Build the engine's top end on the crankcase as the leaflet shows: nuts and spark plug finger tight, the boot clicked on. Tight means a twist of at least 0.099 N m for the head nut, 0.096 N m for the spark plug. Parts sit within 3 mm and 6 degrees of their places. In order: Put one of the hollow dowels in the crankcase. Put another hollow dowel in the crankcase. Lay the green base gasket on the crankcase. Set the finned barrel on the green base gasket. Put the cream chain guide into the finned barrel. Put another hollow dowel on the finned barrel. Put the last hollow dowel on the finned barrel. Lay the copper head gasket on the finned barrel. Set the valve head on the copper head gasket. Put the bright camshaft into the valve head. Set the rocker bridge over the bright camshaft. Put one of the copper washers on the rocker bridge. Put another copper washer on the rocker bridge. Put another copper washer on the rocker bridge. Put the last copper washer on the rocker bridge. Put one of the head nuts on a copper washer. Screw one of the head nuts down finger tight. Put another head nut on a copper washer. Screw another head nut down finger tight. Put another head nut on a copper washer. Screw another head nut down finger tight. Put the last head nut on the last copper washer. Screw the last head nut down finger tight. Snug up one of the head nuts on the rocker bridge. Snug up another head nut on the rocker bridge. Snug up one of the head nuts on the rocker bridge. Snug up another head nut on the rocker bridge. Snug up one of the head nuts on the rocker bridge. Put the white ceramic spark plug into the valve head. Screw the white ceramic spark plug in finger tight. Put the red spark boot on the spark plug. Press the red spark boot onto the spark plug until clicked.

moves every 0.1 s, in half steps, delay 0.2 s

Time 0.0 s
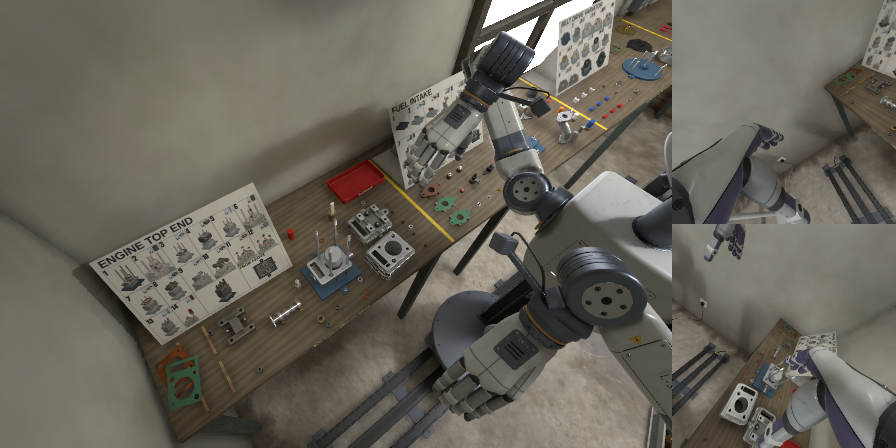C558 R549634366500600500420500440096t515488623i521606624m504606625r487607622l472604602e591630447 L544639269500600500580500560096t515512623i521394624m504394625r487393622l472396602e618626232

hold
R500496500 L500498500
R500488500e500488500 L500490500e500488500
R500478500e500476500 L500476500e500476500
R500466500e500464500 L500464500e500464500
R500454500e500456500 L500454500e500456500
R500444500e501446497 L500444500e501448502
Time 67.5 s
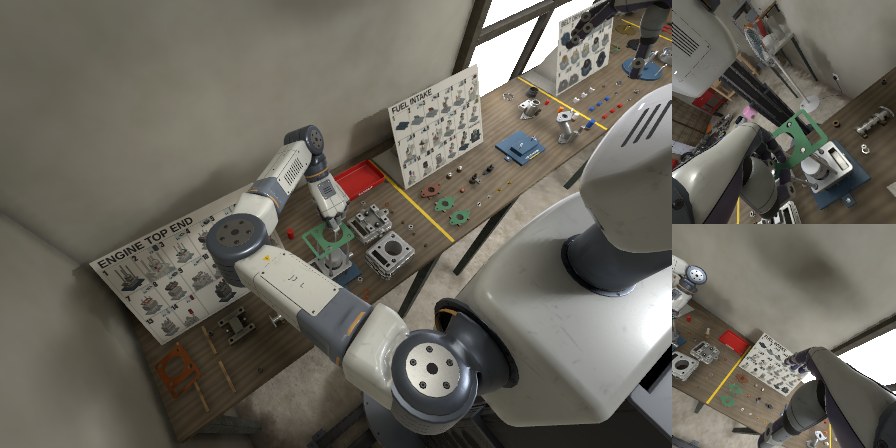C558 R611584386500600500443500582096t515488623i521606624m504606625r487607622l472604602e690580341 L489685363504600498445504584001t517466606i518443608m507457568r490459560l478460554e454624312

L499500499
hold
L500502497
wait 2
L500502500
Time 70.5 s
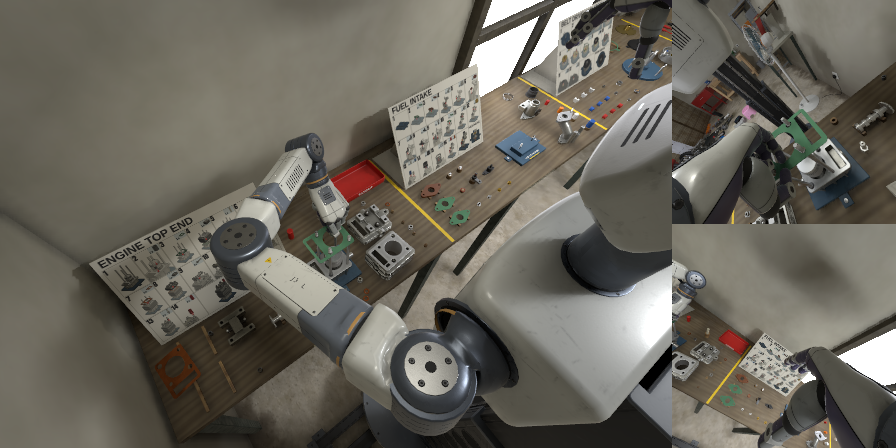C558 R611584386500600500443500582096t515488623i521606624m504606625r487607622l472604602e690580341 L489690363504600498445504584002t518466606i518443608m507457568r490459560l478460554e455627312

Lt499510501i498488499m500500503r500500502l500500502
Lt499507501m500500505l501501504
Lt500503500i499494500m500500505l501501504
Li500499500r500500502
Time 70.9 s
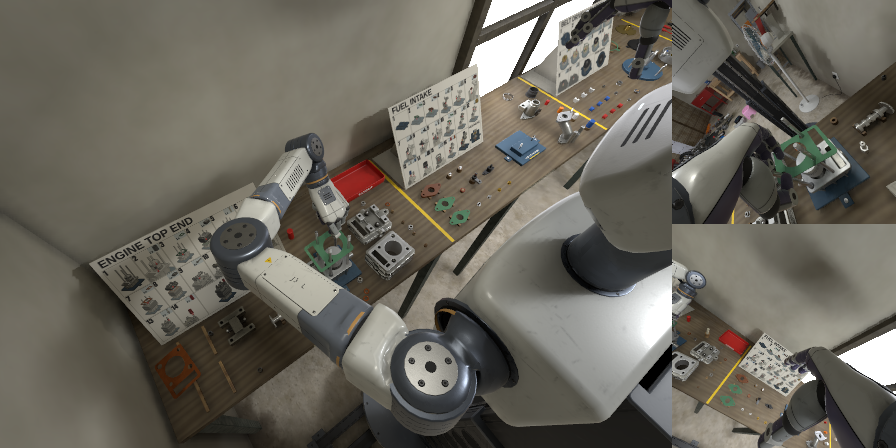C558 R611584386500600500443500582096t515488623i521606624m504606625r487607622l472604602e690580341 L489690363504600498445504584015t517474606i517433608m507457569r490459561l478460555e455627312

Lm500500502r500500502l500500502
Lr500500502
Lr500500502
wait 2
L500488500r500501501
L500472500
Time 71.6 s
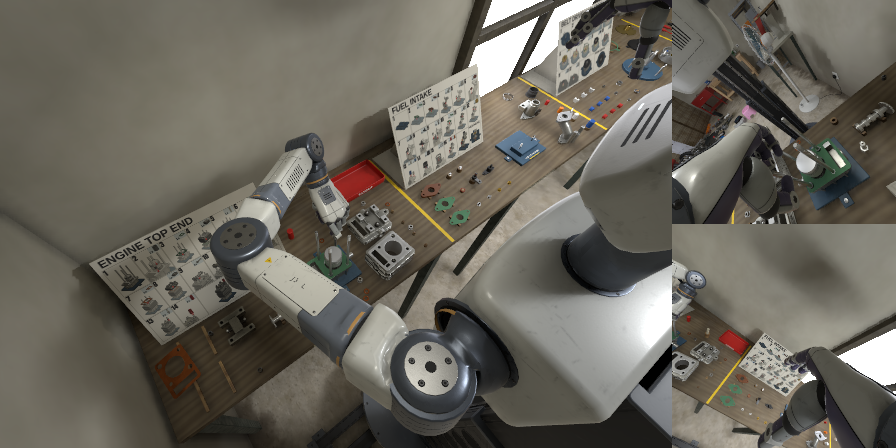C558 R611584386500600500443500582096t515488623i521606624m504606625r487607622l472604602e690580341 L489690363504600498445504584017t517476606i517430608m507457574r490459565l479461559e455627312

L500454500
L499444499499498501500e493468498
L493438493499488501500e483464486
L488438484499478501500
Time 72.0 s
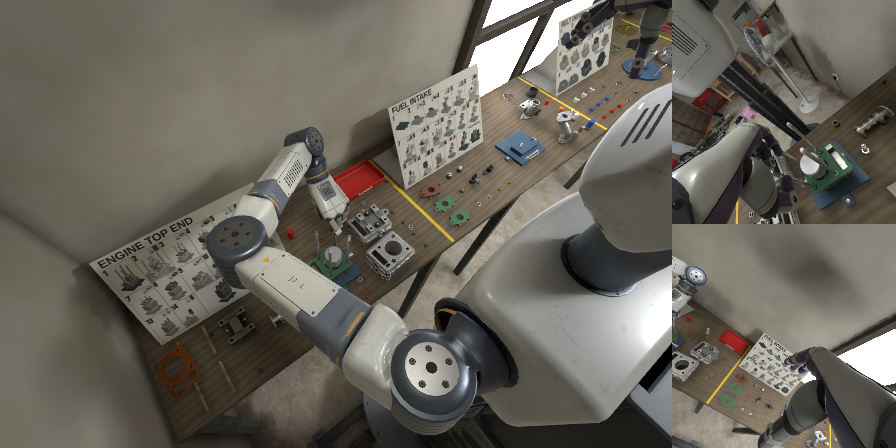C558 R611584386500600500443500582096t515488623i521606624m504606625r487607622l472604602e690580341 L489686363504600498445504584017t517476606i517430608m507457574r490460566l479461559e454626312

L481456477500468500500
L475474474500462500500
L471488473501458501500
L471490473500458503500
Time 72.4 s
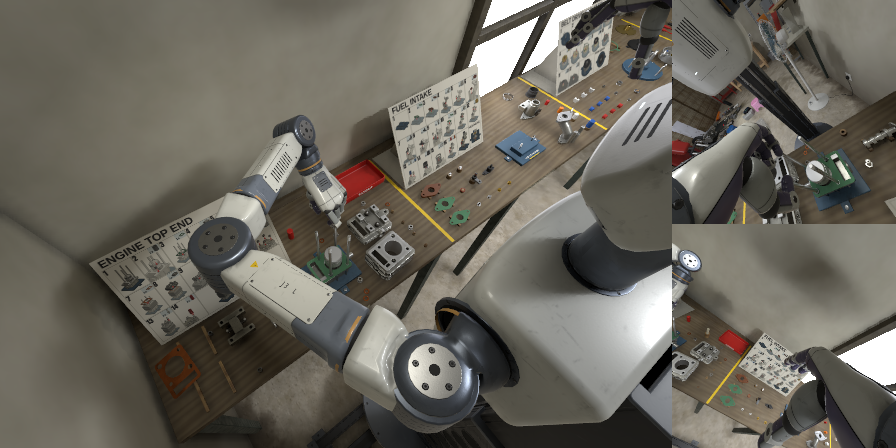C558 R611584386500600500443500582096t515488623i521606624m504606625r487607622l472604602e690580341 L486674360503600498433504574017t517476606i517430608m507457574r490460566l479461559e450620307

L474492473499458501500e469492439
L475492474499458501500
L475492474501456501500
L477494473501458501500
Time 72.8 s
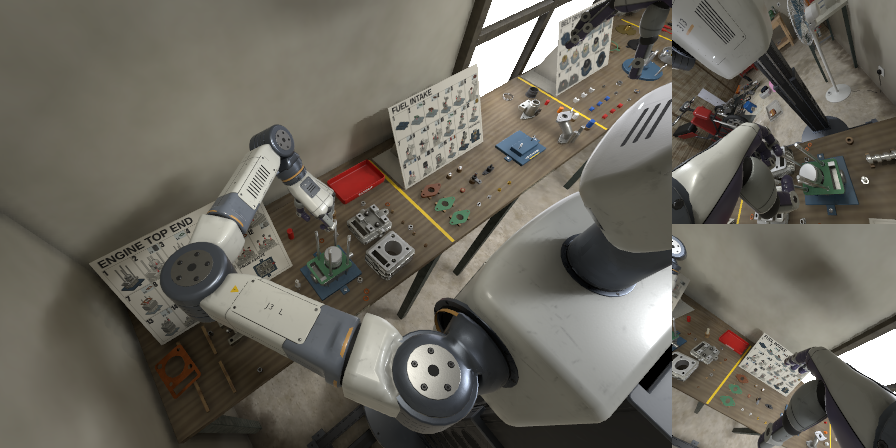C558 R611584386500600500443500582096t515488623i521606624m504606625r487607622l472604602e690580341 L481672355502600499415503553017t517476606i517430608m507457574r490460566l479461559e444619296

L475496471500458500500
L475494474497458500500
L476492475496458498500
L478494477493458498500e487488443
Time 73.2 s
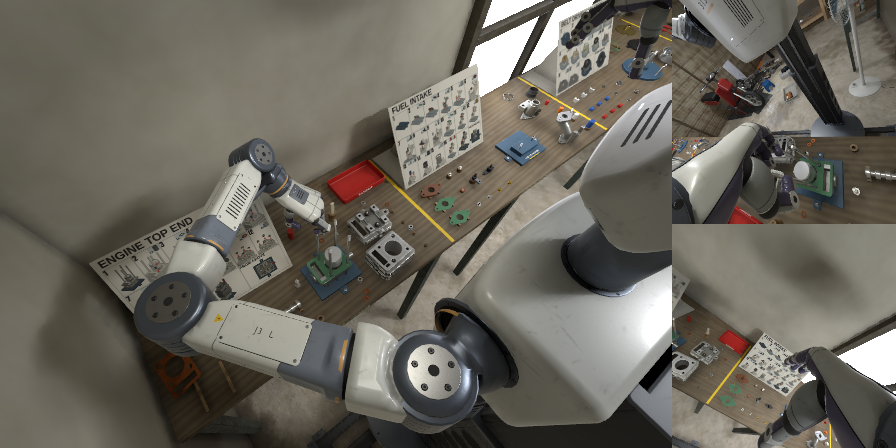C558 R611584386500600500443500582096t515488623i521606624m504606625r487607622l472604602e690580341 L476671350502600499404502527017t517476606i517430608m507457574r490460566l479461559e439619283

L478496477492458497500
L476496478490458496500
L479498478489460491500
L479502478487462490500
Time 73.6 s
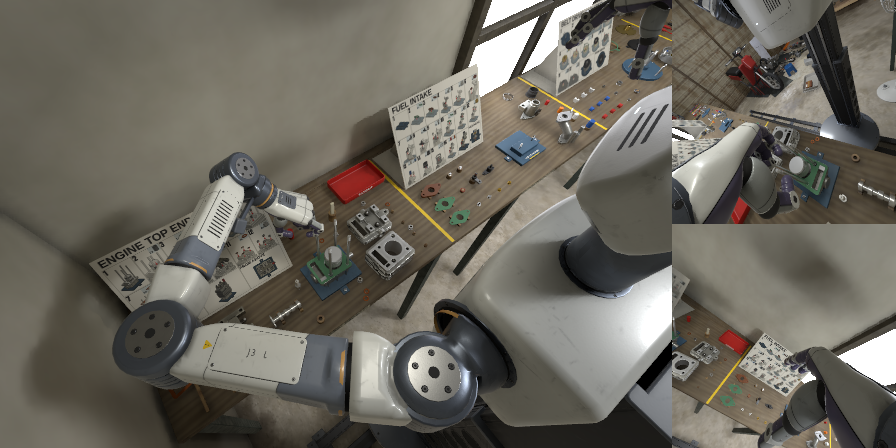C558 R611584386500600500443500582096t515488623i521606624m504606625r487607622l472604602e690581341 L472670346503600496400503503017t517476606i517430608m507457574r490460566l479461559e436617273

L481504480485462490500
L482506484483462488500
L483508486482464487500
L482508487483464485500
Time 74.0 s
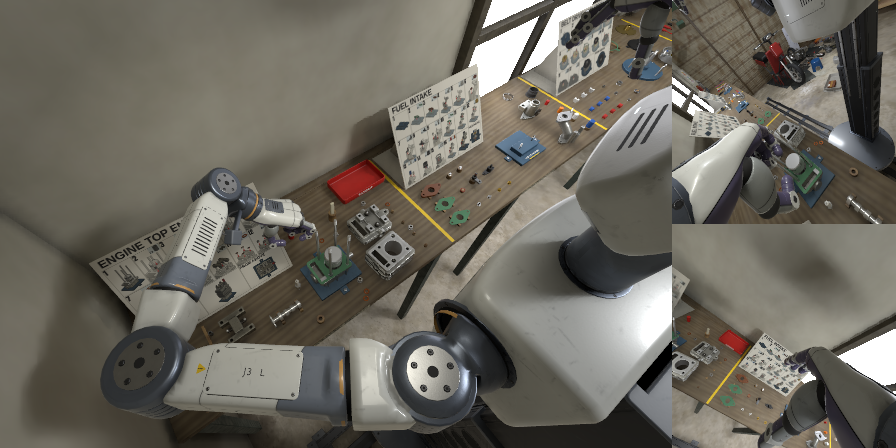C558 R611584386500600500443500582096t515488623i521606624m504606625r487607622l472604602e690581341 L469670342511599490403508476017t517476606i517430608m507457574r490460566l479461559e436618264

L482508487483464486500
L481508485482464484500e501498475
L483508486481466485500
L483508486481466485500
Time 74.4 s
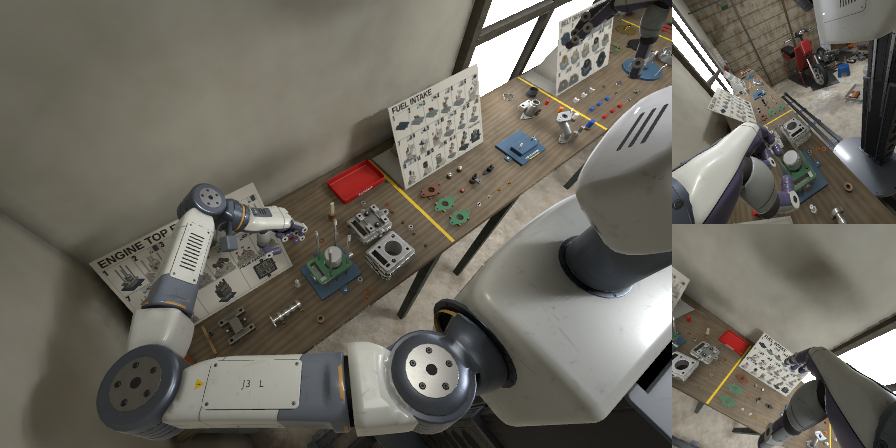C558 R611584386500600500443500582096t515488623i521606624m504606625r487607622l472604602e690581341 L466672338525595482414513450017t517476606i517430608m507457574r490460566l479461559e436619259

L485510484481466485500
L483510486482464484500
L485510484482464484500
L485510484483464486500
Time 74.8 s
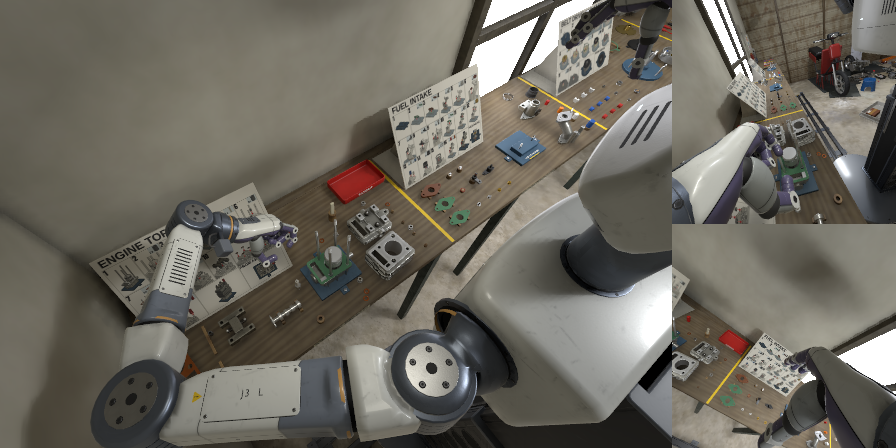C558 R611584386500600500443500582096t515488623i521606624m504606625r487607622l472604602e690580341 L463673335539589477430513430017t517476606i517430608m507457574r490460566l479461559e436619254

L485510484483466486500
L485510484482466484500
L486512488483464483500
L489514491485464481500
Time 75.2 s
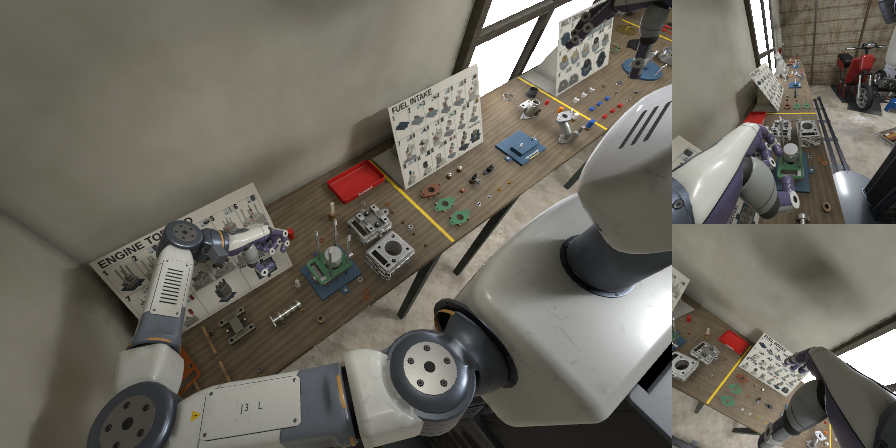C558 R611584386500600500443500582096t515488623i521606624m504606625r487607622l472604602e690580341 L461675332553582478449510415017t517476606i517430608m507457574r490460566l479461559e437620247

L490514493488464481500
L493516493489464480500
L497518494493464479500
L500522497495464477500
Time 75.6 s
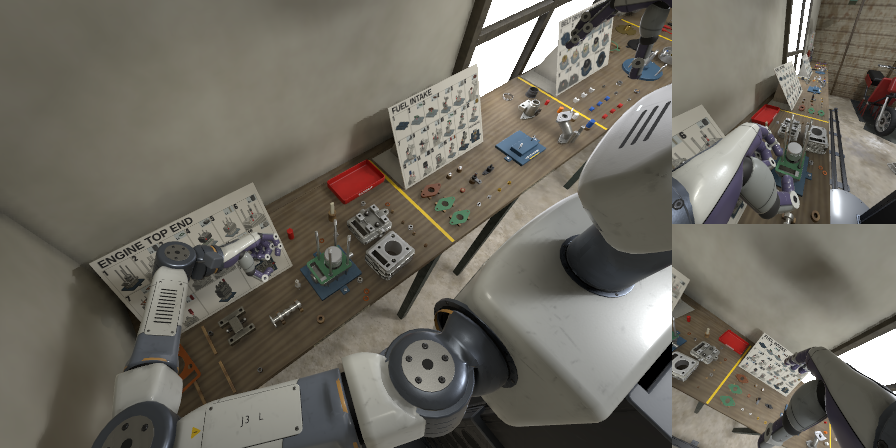C558 R611584386500600500443500582096t515488623i521606624m504606625r487607622l472604602e690580341 L459677331567572485472506404017t517476606i517430608m507457574r490460566l479461559e438621242

L503522500498466477500e508502473
L504522502498464477500
L510524504500466477500
L511528506503466477500e515528472
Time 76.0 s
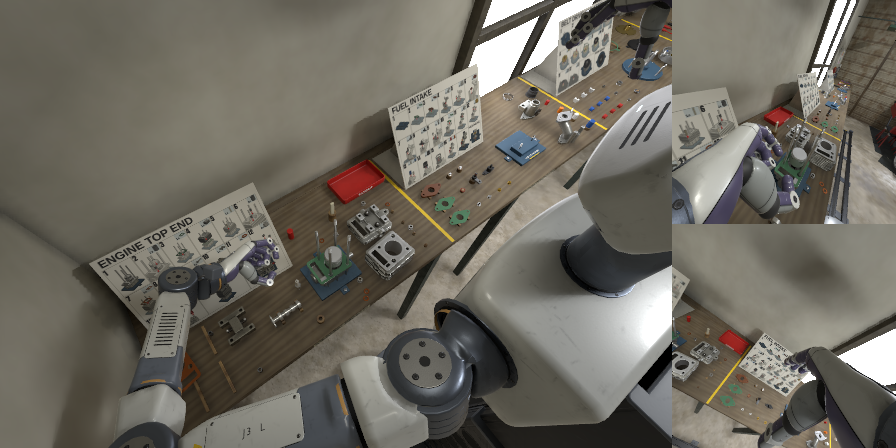C558 R611584386500600500443500582096t515488623i521606624m504606625r487607622l472604602e690580341 L459680331579561500496505400017t517476606i517430608m507457574r490460566l479461559e440622236

L513526507505470479500e518544469
L513524507503472480500e522552468
L514522509505474482500e525554468
L513520507505474482500e529554467
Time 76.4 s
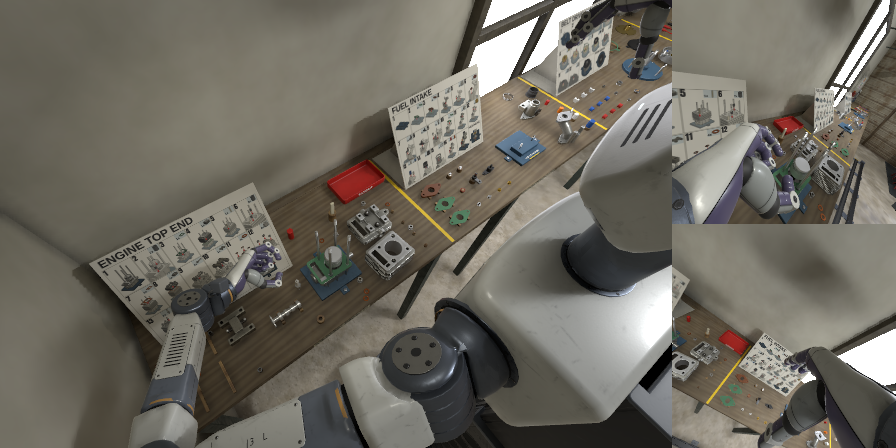C558 R611584386500600500443500582096t515488623i521606624m504606625r487607622l472604602e690580341 L462685333585549518518506402017t517476606i517430608m507457574r490460566l479461559e442626231

L514522506505472482500e533558468
L515522507503472480500e539562465
L517524509503470477500e545566466
L515524507505470479500e547564468
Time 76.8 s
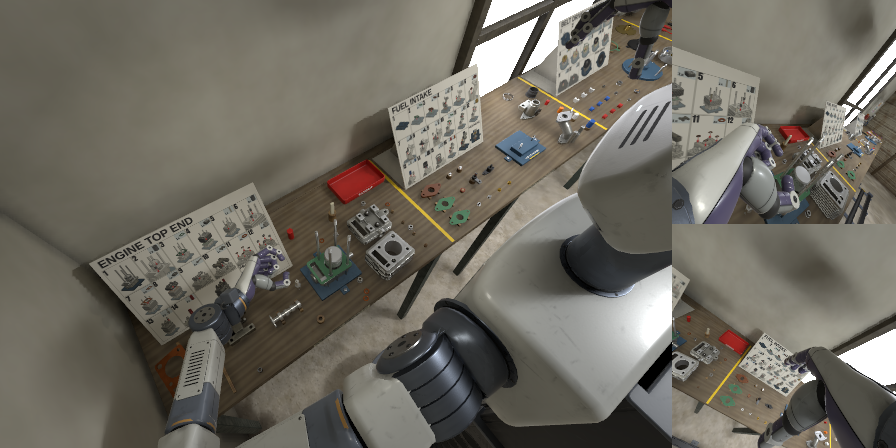C558 R611584386500600500443500582096t515488623i521606624m504606625r487607622l472604602e690581341 L464688335586538534535505406017t517476606i517430608m507457574r490460566l479461559e447637225

L514522506505472482500e546556473
L513516505503478486500e539544480
L510512504502484487500e530534485
L506508503500490492500e521524491
